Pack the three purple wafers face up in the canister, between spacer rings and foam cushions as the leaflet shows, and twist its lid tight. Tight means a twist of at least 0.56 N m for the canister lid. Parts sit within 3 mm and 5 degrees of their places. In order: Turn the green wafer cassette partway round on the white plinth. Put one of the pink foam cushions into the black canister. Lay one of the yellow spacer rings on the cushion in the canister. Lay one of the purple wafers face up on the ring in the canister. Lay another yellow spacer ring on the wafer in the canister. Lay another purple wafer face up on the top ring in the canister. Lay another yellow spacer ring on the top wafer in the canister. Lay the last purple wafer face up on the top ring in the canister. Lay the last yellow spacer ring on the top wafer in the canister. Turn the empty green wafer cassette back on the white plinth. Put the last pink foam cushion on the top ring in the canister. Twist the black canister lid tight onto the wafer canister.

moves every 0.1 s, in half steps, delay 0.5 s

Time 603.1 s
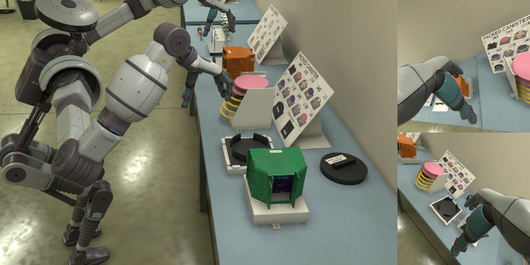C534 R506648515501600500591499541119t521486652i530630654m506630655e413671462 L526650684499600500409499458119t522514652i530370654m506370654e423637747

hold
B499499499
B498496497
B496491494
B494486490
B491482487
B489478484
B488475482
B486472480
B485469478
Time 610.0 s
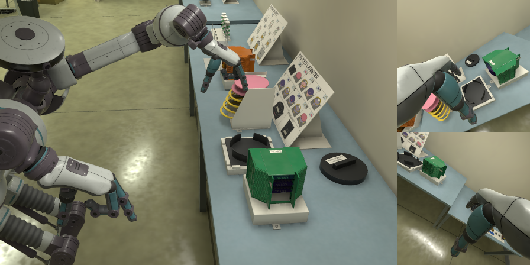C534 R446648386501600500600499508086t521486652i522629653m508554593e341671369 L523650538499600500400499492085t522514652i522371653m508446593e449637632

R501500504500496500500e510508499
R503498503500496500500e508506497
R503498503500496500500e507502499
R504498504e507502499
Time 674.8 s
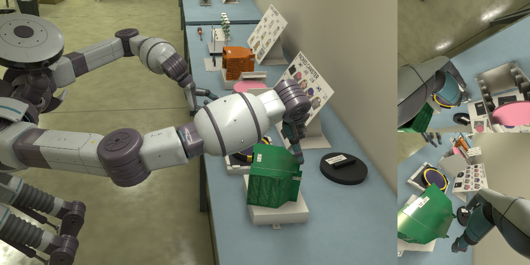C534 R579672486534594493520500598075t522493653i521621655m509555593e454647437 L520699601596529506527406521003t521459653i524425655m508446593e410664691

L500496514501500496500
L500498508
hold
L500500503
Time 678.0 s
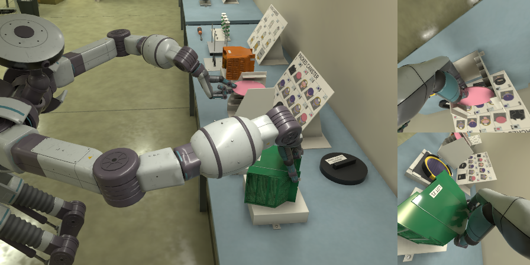C534 R578691484533594488535500594056t521508654i521614656m509554582e450655426 L536695623599513506512403519000t522452652i525434655m509446584e403667696

R489498486500538500500 L417498470e469492514
R487498487500538500500 L429498443
R487500487500540500500 L462498417500500503500
R487502487497540500500 L493502400500500506500
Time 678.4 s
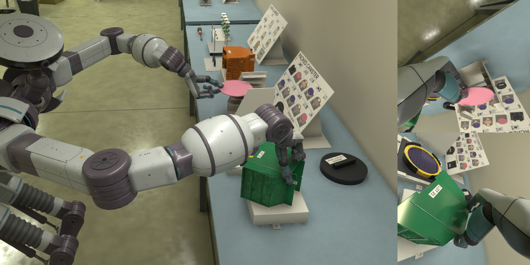C534 R576691479528594479560500580057t522507653i522613656m509555579e445650421 L519694622599513506512403519000t522452653i525434655m509446580e393667702

R487502490497540500500e497474506 L514504390500500508500
R486502494500540500500e499474510 L523504390499500510500e609486428
R483496497500540500500 L532504394499500510500e606482422
R482496496499540501500 L542506401499500510500
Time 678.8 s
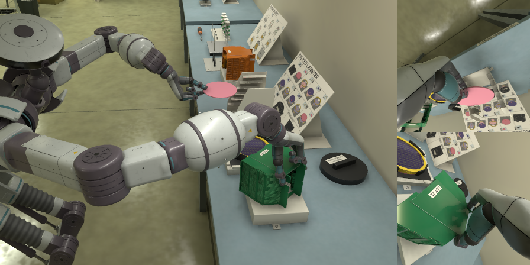C534 R573691476521594472581500559057t522507653i522613656m509556579e443646419 L503694614599513506511403519000t522452653i525434655m509444579e392666702

R483498497499536501500 L554514407499500510500
R487502499499530501500 L562518412499500510500
R492500500499520501500 L568518415499500507500
R496500501499512501500 L568516418500502506500e566496419
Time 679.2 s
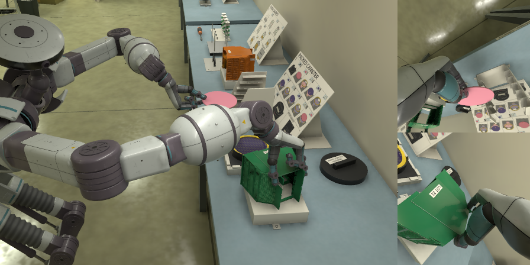C534 R570691474512594467594499533057t522507653i522614656m509556579e442641420 L506695592598518506517403520000t522452653i525434655m509444579e415664688

R497498500 L558514428500502506500
R497498500500502500500 L548510441499500504500
R497498500500502500500 L533508459499500504500
L521504476
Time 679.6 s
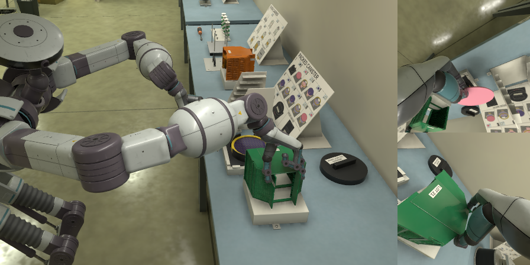C534 R567691473504594465600499510057t522507653i522614656m509556579e444639423 L517698572597525506524405521000t522452653i525434655m509444579e433664670

L511502489
R501498501 L506502494
hold
hold
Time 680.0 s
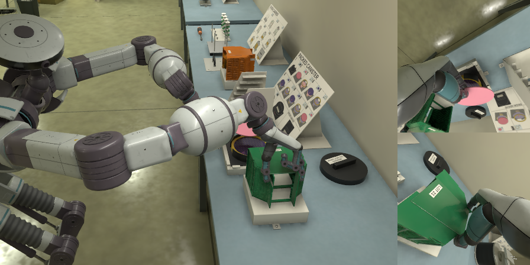C534 R566691473503594465600499506057t522507653i522614656m509556579e444639423 L529701558595529506528406521000t522452653i525434655m509444579e442664656

L500500500
hold
Rt500508501i500491501 L500502497
Rt500503500i500497500 L503512489499498501500
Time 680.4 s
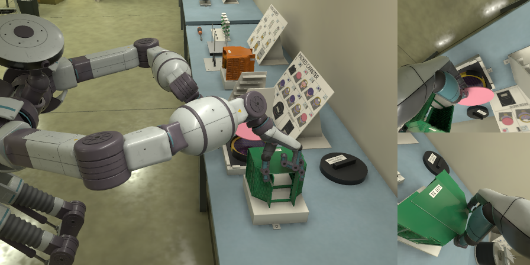C534 R566691473502594465600499506057t522507653i522613656m509556579e444639424 L531702555595530506528406521000t522452653i525434655m509444579e444664654

Rt500499500i500501500 L508526480499496504500
L511538475499496504500
L511544475499496504500t502490497i502510496
Rt500499500i500500501 L508540486t501496499i501504499
R499498501t500497500i500503500 L504528496t500501500i500499500
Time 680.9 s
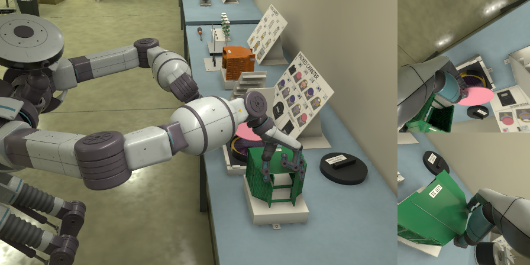C534 R566691473502594465600500506058t522506654i522614656m509556579e444639424 L532703554595530506528407521000t522452653i525434655m509444579e444665653

Rt500491500i500508499m500499504 L501514501499500501500
R499498501t500484499i500512497m500500507 L500504500500500506500t500501500
R500496500i500511497m500500507 L501496501500502514500i500500499
R501494499t500493499i500505498m500500507 L503494500499502521500t500502500i499498500
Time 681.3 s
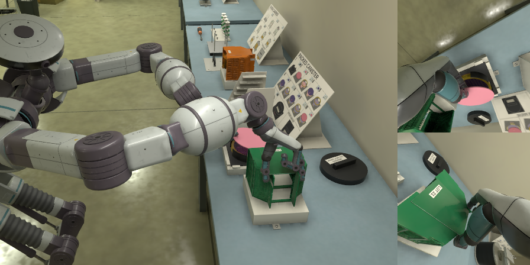C534 R566691473502594465600500505061t522505653i522616656m509556579e444639424 L534711550594533508531408523000t522453653i525434655m509444579e447669648

R500486500t500499500m500499506 L506494500497500528500t500505500i499493500m500501504
R500476500i500498500m500499505 L506496500499498535500t500506500i499492500m500500505
R500458500i500498501m500499503e497478506 L503496500499500538500t500504500i499495500m500501508e516484467
R500444500e497474508 L500498500499500538500t500501500m500499505
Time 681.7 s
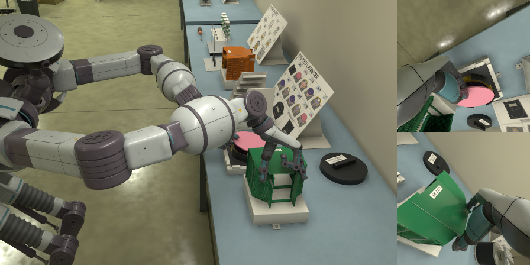C534 R566691473502594465600500505082t522490653i522628653m509556585e444638424 L534713550592538508535409523000t521455653i525432655m509444579e448669647

R500434500e497470511 L497500500497500534500t500498500m500503506
R500438500 L494504500499500527500i500501500m500502505
R500452500 L492510500500500514500t500499500m500501505
R501468501 L487510499
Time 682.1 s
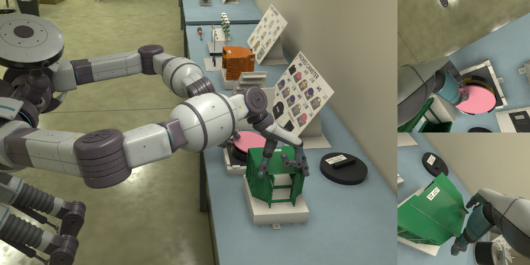C534 R566686473502594465600500505082t522489653i522628653m509554592e444636424 L534713550581558507555420524005t521460653i524425655m509445584e450667642

R500484500 L467498499500498494500
R500494500 L449478500500498489500
L438464511500500486500
L438458528501502487500e472474557
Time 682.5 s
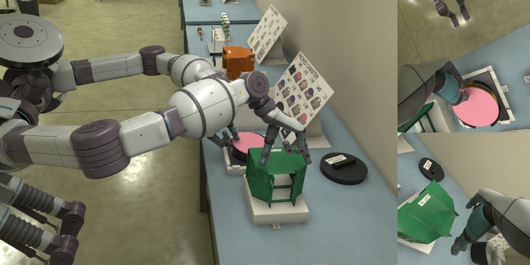C534 R566673473502594465600500505082t522489653i522627654m509554592e443631426 L532714550568573506570433525003t521459653i524425655m509447591e452667638

L439456552501500490500
L442454572500500492500
L443456585501502493500
L445452589500502494500
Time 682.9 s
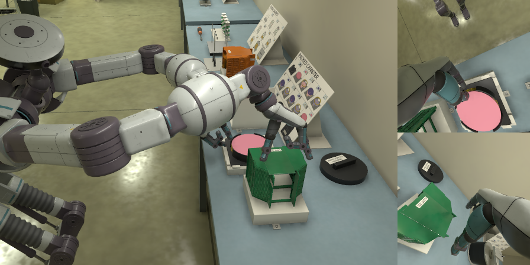C534 R566671473502594465600500505082t522489653i522627654m509554592e443631427 L523711550573568507565428525003t521459653i524425655m509446593e449666644

L443452588500500494500e434480586
L443452588500500494500e429478582
L443452588503500494500e429482574
L443450588503500494500e425488572
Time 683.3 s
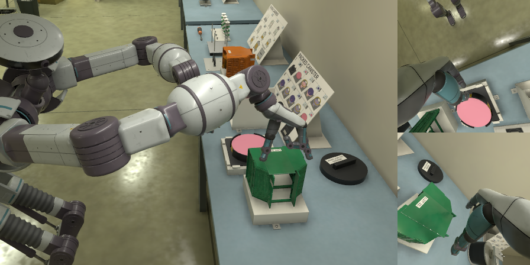C534 R566671473502594465600500505082t522489653i522627654m509554592e443630427 L511701564578562507559423524003t521459653i524425655m509446593e439662661

L443454588500500494500e419488569
L445454586500500494500e417490567
L445452586500500494500e411492567
L443452588503502494500e407496562
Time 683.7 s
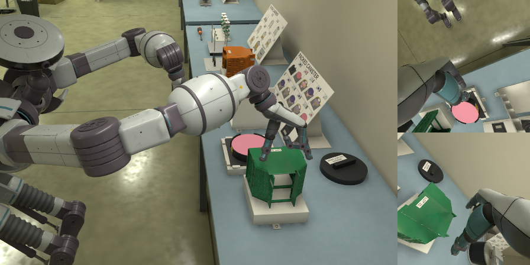C534 R566671473502594465600500505082t522489653i522627654m509554592e443630427 L499690582581558506555420523003t521459653i524425655m509446593e425658678

L443450588503502494500e402494558
L445452586500500494500
L452458576500500494500
L462466564501500496500
